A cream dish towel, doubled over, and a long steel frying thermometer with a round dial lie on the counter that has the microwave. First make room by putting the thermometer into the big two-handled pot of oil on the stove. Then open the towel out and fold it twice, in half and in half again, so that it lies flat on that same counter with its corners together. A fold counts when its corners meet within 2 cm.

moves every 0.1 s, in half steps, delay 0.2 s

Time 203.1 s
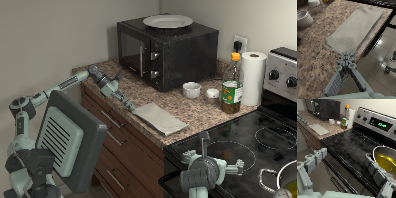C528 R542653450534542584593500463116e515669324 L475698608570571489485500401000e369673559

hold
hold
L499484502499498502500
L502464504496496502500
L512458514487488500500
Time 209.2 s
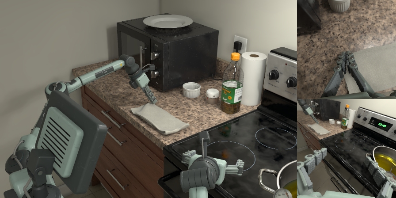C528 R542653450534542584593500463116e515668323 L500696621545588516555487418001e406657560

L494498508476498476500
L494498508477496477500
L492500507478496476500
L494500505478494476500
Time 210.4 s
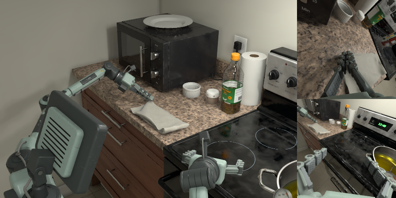C528 R542653450534542584593500463116e515668323 L496696625581557488540431440001e397671563

hold
L500500500500500500512
hold
hold
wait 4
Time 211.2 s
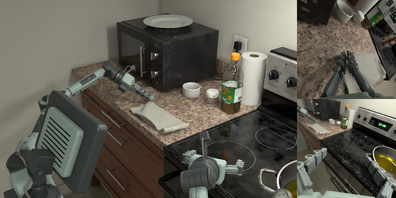C528 R542653450534542584593500463116e515668323 L496696625582557488540431440007e397671563

hold
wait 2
L486492502
L474482505502502501500
L467474507504502505500
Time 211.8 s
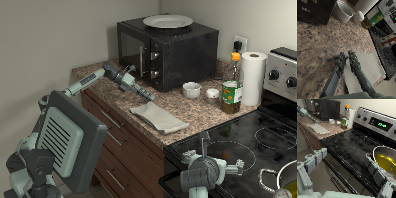C528 R542653450534542584593500463116e515668323 L496695625582557488540431440013e397672563

L471474508508502509500
L479480507510502510500
L486488505508502509500
L495494504504502505500
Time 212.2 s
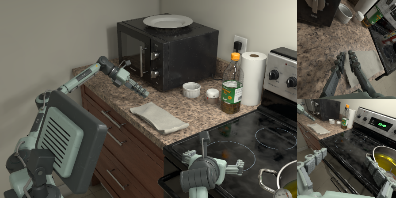C528 R542653450534542584593500463116e515668323 L489690626579561490542435436013e394669563

L499498502
hold
hold
L500500500500500500530
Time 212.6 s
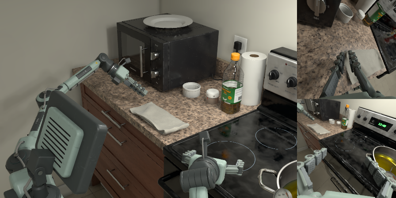C528 R542653450534542584593500463116e515668323 L488689627577564491543438434013e396667563

hold
hold
hold
hold
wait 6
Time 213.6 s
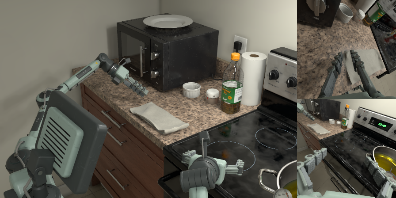C528 R542653450534542584593500463116e515668323 L488689627577564491543438434026e396667563

hold
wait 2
L499500502493496499460
L498500503485490496460
L495500504479486494460
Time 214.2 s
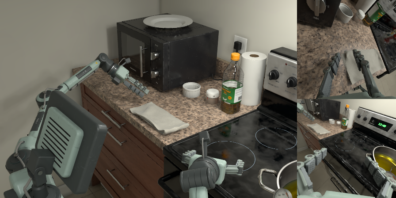C528 R542653450534542584593500463116e515668323 L488689627577563490543438435043e396667563

L494500505478486496500
L494502505478486496500
L495502504477486494460
L492502507478486496500
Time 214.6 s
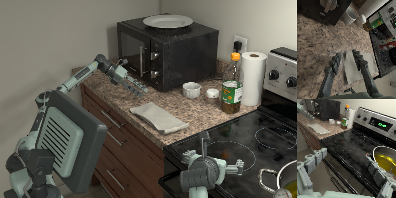C528 R542653450534542584593500463116e515668323 L487689628580559489547427450035e395668563

L494504505479486494500
L494510505479486494500
L494514505478486496500e484504498
L495516504478486496500
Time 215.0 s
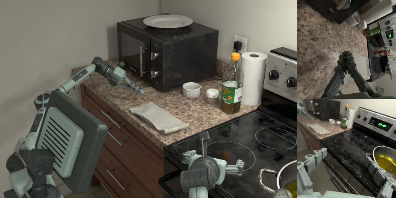C528 R542653450534542584593500463116e515668323 L485690629584553488548418469000e393670563

L493516502479486494500
L493516502481488495500
L496512502485490496500
L499508502
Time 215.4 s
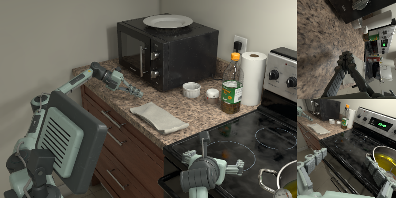C528 R542653450534542584593500463116e515668323 L484693630587548489547413488000e389672563

L500502500497498500500
hold
hold
L485500483
